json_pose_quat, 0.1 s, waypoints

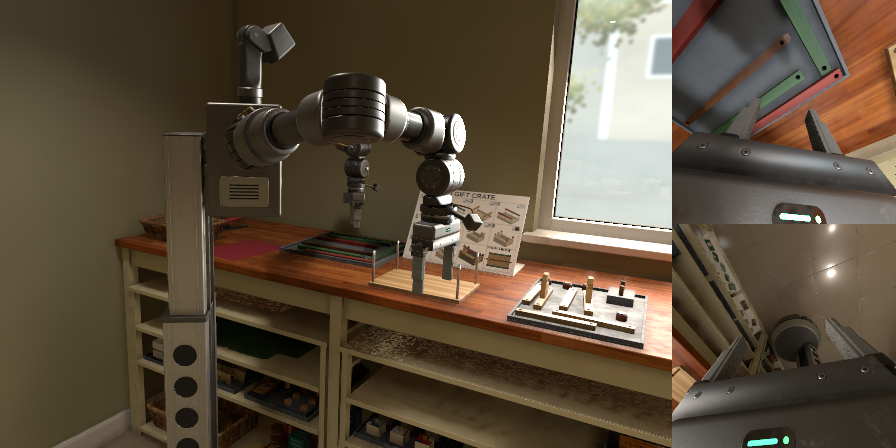R 436 -454 210, 0 0 -100, -70 -71 0, 110. L 410 489 142, -1 0 -100, 6 -100 0, 63. Base. Camera 131 -1433 515, 11 98 -19, 99 -10 3
{"right": {"position": [0.436, -0.454, 0.210], "rotation": [0.002, -0.925, 0.381, 0.000], "gripper": 0.110}, "left": {"position": [0.410, 0.489, 0.142], "rotation": [0.001, -1.000, -0.028, 0.003], "gripper": 0.063}, "base": [0.000, 0.000, 0.000]}

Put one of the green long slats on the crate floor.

{"right": {"position": [0.436, -0.454, 0.209], "rotation": [-0.001, -0.925, 0.381, 0.002]}, "left": {"position": [0.389, 0.514, 0.092], "rotation": [0.003, -0.974, 0.228, -0.001], "gripper": 0.034}}
